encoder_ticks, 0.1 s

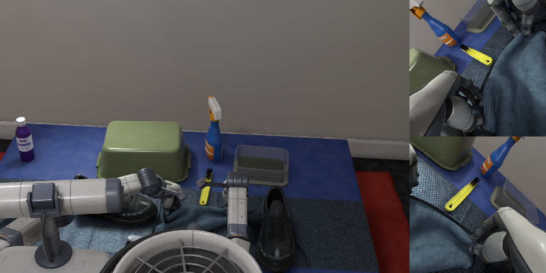R joints 44 49 -18 77 52 -76 0, 549 -378 34, 0 0 -100, 100 3 0, 0, tips 15 37 125, 22 53 126, 4 51 126, -13 47 122, -27 49 109. L joints 82 -19 -87 42 56 -59 43, 539 -199 17, 1 0 -100, -91 42 -1, 21, tips 15 -29 125, 21 -67 126, 4 -63 126, -12 -59 122, -28 -62 109. Torso joints 57. Camera -822 -350 1277, 82 3 -58, 6 -100 2
2553,2609,1847,2925,2641,1188,2047,0,15,37,125,22,53,126,4,51,126,-13,47,122,-27,49,109,2981,1827,1060,2521,2684,1377,2543,21,15,-29,125,21,-67,126,4,-63,126,-12,-59,122,-28,-62,109,57

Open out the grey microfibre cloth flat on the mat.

2553,2609,1847,2924,2641,1187,2047,0,17,56,119,20,40,121,4,45,123,-13,47,121,-27,49,109,2978,1828,1058,2526,2683,1373,2545,12,15,-35,124,21,-66,125,4,-57,125,-12,-53,121,-27,-56,109,57
